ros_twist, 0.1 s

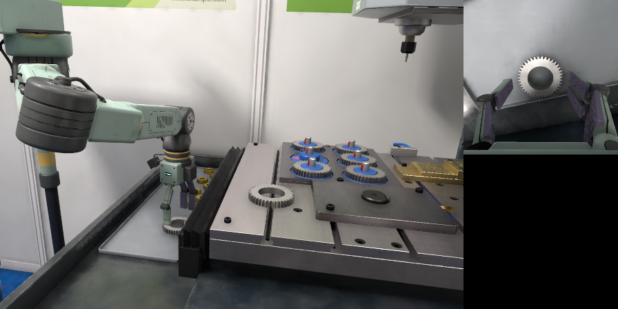R 521 65 688, 0 0 -100, 26 97 0, 89. Base. Camera 774 -747 1111, -14 95 -29, 99 16 4

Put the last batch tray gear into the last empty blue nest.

twist: {linear: {x: -0.002, y: 0.002, z: -0.004}, angular: {x: 0.00, y: 0.00, z: 0.00}}
gripper: {position: 0.089}
cmd_vel: {linear: {x: 0.000, y: 0.000}, angular: {z: 0.00}}
